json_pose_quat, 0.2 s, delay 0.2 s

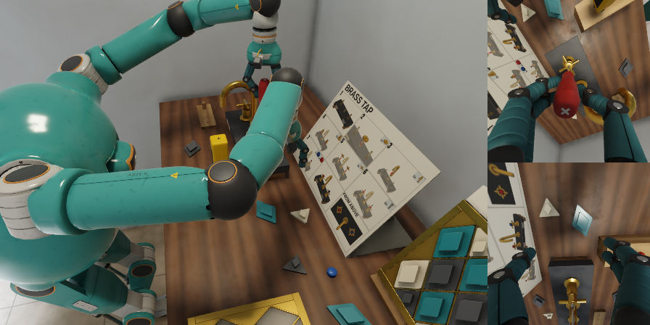R 556 -78 151, 0 0 -100, -100 -1 0, 104, tips 0 -61 146, 12 60 147, -12 60 147. L 553 90 277, 0 -1 -100, -86 51 -1, 17, tips 0 17 145, 12 -19 146, -12 -15 145. Base. Camera 342 -656 692, 15 74 -65, 98 -21 -2
{"right": {"position": [0.556, -0.078, 0.151], "rotation": [0.000, -0.711, 0.704, 0.000], "gripper": 0.104, "thumb": [0.000, -0.061, 0.146], "index": [0.012, 0.060, 0.147], "middle": [-0.012, 0.060, 0.147]}, "left": {"position": [0.553, 0.090, 0.277], "rotation": [0.001, 0.493, -0.870, 0.005], "gripper": 0.017, "thumb": [0.000, 0.017, 0.145], "index": [0.012, -0.019, 0.146], "middle": [-0.012, -0.015, 0.145]}, "base": [0.000, 0.000, 0.000]}

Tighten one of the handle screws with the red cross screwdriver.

{"right": {"position": [0.557, -0.078, 0.151], "index": [0.012, 0.060, 0.146], "middle": [-0.012, 0.060, 0.146]}, "left": {"position": [0.553, 0.091, 0.276], "rotation": [0.002, 0.484, -0.875, -0.001], "gripper": 0.002, "thumb": [0.000, -0.008, 0.133], "index": [0.012, 0.005, 0.137], "middle": [-0.012, 0.001, 0.138]}, "base": [0.000, 0.000, 0.001]}
